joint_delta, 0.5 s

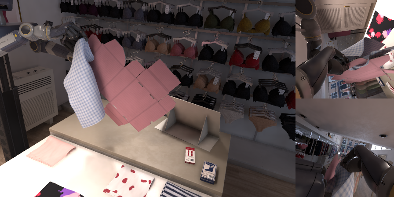R joints 23 97 -61 63 54 -29 43, 743 -34 647, 65 53 -54, 62 3 78, 0, tips 11 45 123, 21 41 122, 6 57 130, -10 43 56, -22 42 51. L joints 7 86 -35 70 50 -74 -58, 673 8 565, 81 6 -58, -11 99 -5, 0, tips 14 -39 125, 26 -50 125, 5 -53 124, -10 -43 56, -22 -42 51. Torso joints 737. Base. Camera 1460 -783 820, -40 82 -41, 88 46 7

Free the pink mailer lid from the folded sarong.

R490501497502489483516500t506511496i500499500m499484492r500500500l500500500 L513500506508507494491500t504470486i493513494m500511494r500500500l500500500
